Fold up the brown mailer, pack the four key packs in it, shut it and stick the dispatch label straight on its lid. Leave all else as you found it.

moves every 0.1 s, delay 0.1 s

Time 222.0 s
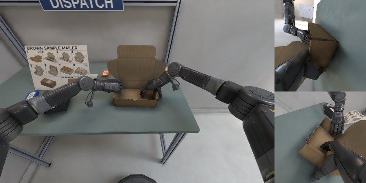C545 R522626366498600505400498501096t515488623i521605624m504606625r487606621l472604602e593570306 L468622376512574567401508509004t514460622i521441624m504440625r487440622l472438609e392580289 E499542

Rm502488503 Ll501502499
Ll500503499
hold
Rm503488503 L503512503t502487495i499506498m500504499r500502499l500501500
L503506502503500501500t500498499i500501500m500501500r500501500l501500500
L503501502502500500500t500501500i500499500m500499500r500499500l500499500
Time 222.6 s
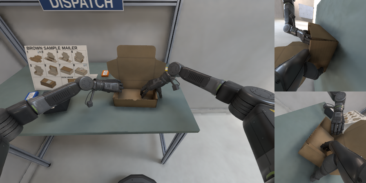C545 R523626366498600505400498502096t515488623i521605624m504607625r487606621l472604602e594570306 L468622376513574567401508510005t514461622i521441624m504440625r487440622l472438609e392580288 E499542

L503496501501500500500t500501500i500498500m500498500r500498500l500498500
R505510497 L503489499498499501500t500499500i500500499m500499500r500499500l500499500
R506500496m501487503 L503480496494499501500t500499499i500499500m500499500r500499500l500499500
R507490496t500504501i500491501m499490501r500495500l501497502 L503475493491499501500t499504500i500494501m500495500r500494500l500494500
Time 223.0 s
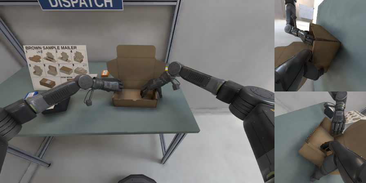C545 R523625365498600504400498501096t515488623i521605624m505607626r487606621l472604602e594570305 L468619375512576564401508509009t514464623i521440624m504439625r487438622l472437609e392579287 E499542

R508482497t500510501i500485501m499491499r500490500l501493504 L502477492490499502500t500515501i500486501m500489500r500491500l499487500e501480507
R507476498t500512501i500487501m498493498r500488500l501491504 L501479492489498503500t500521502i500481501m500484500r500486500l499483500
R506476498t500512500m499497499r500489500l500492504 L501481493489498504500i500487500m500487500r500487500l500488500
R508473498t500505500m500495500r500495500l500494503e505484499 L500481493489499503500t501502500i500501500m500499500r500498500l501501500
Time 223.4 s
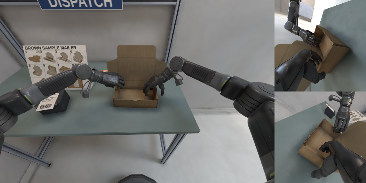C545 R526617364503600503400503501075t515501624i521590625m504592625r487593622l473595607e595565304 L468610371508586550400506506045t514482624i521421625m504423625r487424622l472420609e392569291 E499542

R515463498i500499500m500499500r500497500e509479497 L497480494487499502500t501503500i500500501m500499500r500498500l501499500
R523457497t500506501i500496500m500497500 L494479495486499501500t501508500i500494500m500493500r500493500l501495500
R530462497t500502500i500500499m500499500 L494478495485500501500t500514500i500486500m500486500r500487500l500486499
R533473498t500505500i500498500m500498500 L494479495485500500500t500511500i500490500r500489500
